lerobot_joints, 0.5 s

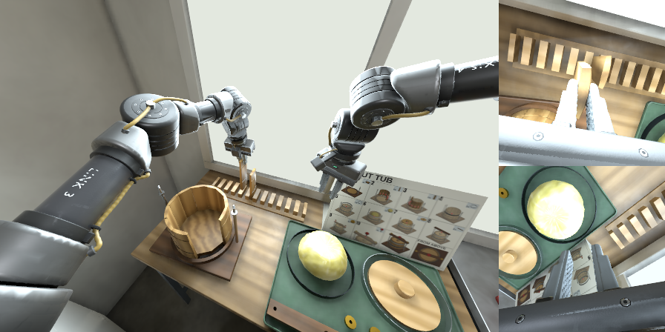R joints 130 22 -126 109 -60 29 -143, 501 -195 314, -1 0 -100, 70 71 -1, 25. L joints 103 1 -111 48 -70 15 -56, 717 90 248, 25 -7 -96, -29 -96 0, 12. Torso joints 753. Base. Camera 137 7 682, 78 7 -62, 9 -100 0
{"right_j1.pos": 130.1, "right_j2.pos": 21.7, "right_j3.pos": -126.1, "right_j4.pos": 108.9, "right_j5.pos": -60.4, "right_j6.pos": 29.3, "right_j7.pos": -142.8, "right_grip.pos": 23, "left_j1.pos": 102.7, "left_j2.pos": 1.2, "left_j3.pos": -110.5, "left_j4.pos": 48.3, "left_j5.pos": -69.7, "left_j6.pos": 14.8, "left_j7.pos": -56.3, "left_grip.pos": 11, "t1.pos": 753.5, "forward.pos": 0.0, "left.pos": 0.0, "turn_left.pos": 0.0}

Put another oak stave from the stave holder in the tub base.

{"right_j1.pos": 130.2, "right_j2.pos": 21.6, "right_j3.pos": -126.0, "right_j4.pos": 108.9, "right_j5.pos": -60.5, "right_j6.pos": 29.4, "right_j7.pos": -142.7, "right_grip.pos": 23, "left_j1.pos": 120.0, "left_j2.pos": 14.5, "left_j3.pos": -111.0, "left_j4.pos": 83.0, "left_j5.pos": -69.9, "left_j6.pos": 19.5, "left_j7.pos": -41.8, "left_grip.pos": 0, "t1.pos": 753.1, "forward.pos": 0.0, "left.pos": 0.0, "turn_left.pos": 0.0}
